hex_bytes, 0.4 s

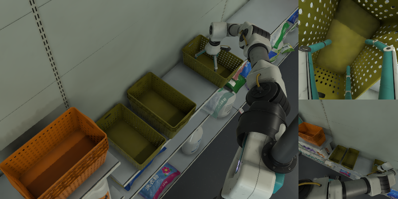R 370 1411 1203, -1 100 0, -67 -1 -74, 126, tips 0 -70 200, 60 35 200, -60 35 200. Base. Camera 1443, 2 82 57, 100 -2 0

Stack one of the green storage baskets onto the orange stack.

80C80F7EA80080080046F800800800800800800800800800800800800
